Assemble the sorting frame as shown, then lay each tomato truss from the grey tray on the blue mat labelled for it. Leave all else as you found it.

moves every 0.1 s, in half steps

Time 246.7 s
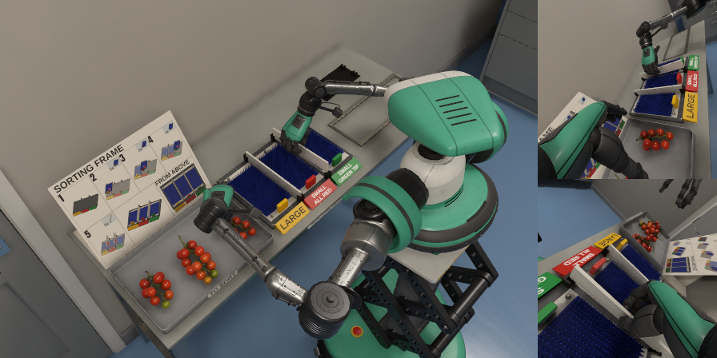C551 R510814536503599512433511427001t516539625i522555622m505554622r487558621l473570610e602784564 L458779449501598517499517402096t515512623i521394624m504394625r487393622l472396602e515747361

R502506502502498502500
R500506500502500502500
R500506498502500502500
R500506498502500502500
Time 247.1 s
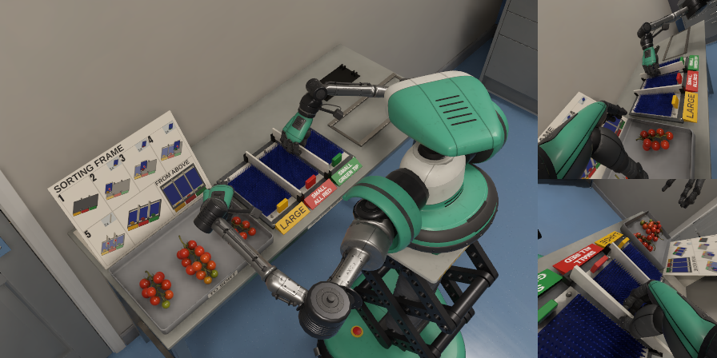C551 R510815536502599513434511426001t516539625i522555622m505554622r487558621l473570610e603784564 L458779449501598517499517402096t515512623i521394624m504394625r487393622l472396602e516747361

R502506500502500502500
R500506500
R500504498502500500500
hold
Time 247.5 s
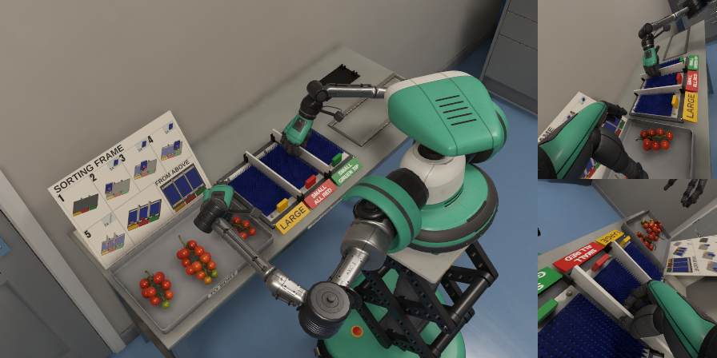C551 R510817536501599515433511426001t516539625i522555622m505554622r487558621l473570610e603785564 L458779449501598517499517402096t515512623i521394624m504394625r487393622l472396602e515747361

hold
R500506500
R500512500502500502500
R502516500
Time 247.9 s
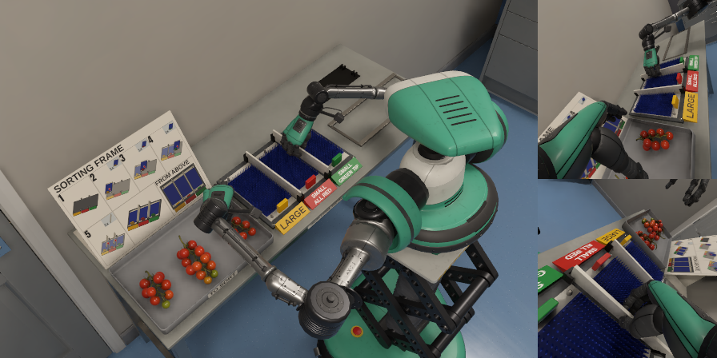C551 R510818536500599515433511426001t516539625i522555622m505554622r487558621l473570610e604786564 L458779449501598517499517402096t515512623i521394624m504394625r487393622l472396602e515747361

R502514500
R500512500
R500514500t501510497
R500514500500500500500
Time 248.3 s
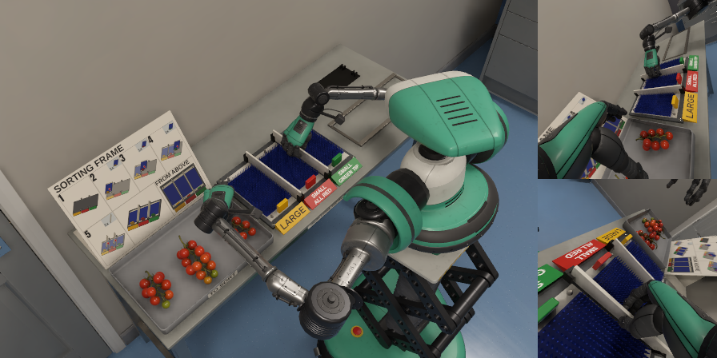C551 R510819536499599516433511426001t515539625i522555622m505554622r487558621l473570610e604786564 L459779448500598517499517402096t515512623i521394624m504394625r487393622l472396602e515747361

Rm499495499
R502512502t501508498i500496499m500496499
R502508502t500503499i500499499m500499499
R500502502t500499500i500501500m501501499r500501500
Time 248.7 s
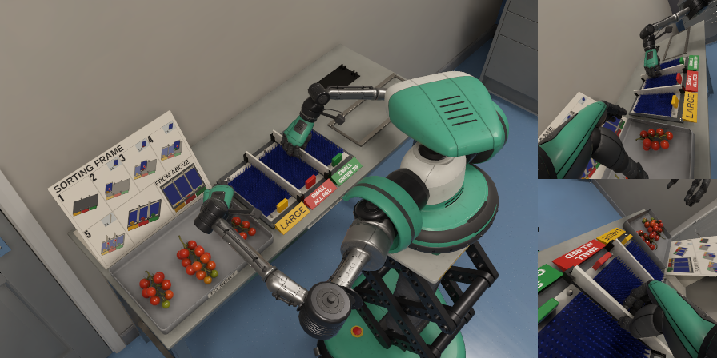C551 R510818536499599516433511426002t515538625i522555622m504554623r487558621l473570610e604786564 L459779448501598517499517402096t515512623i521394624m504394625r487393622l472396602e515747361

R502500502i500501500m501502500r500502500l500502500
Rt500498500i500502500m500502500r500503500l500503500
R500498500t500498500i500502500m500502500r500503500
R500496500t500497500i500502500l500501500
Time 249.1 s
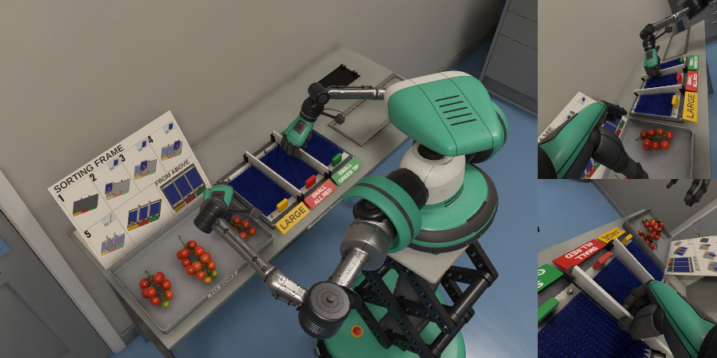C551 R510818536499599516433511426006t515536625i522558622m504557622r487561621l472572610e604786564 L458779449501598517499517402096t515512623i521394624m504394625r487393622l472396602e515748361

R500492500t500497500l500498500
R500492500t500496500i500503502m500501502l500496500
R500494500i499504502m500503502l500495500
Ri499503502l500496500
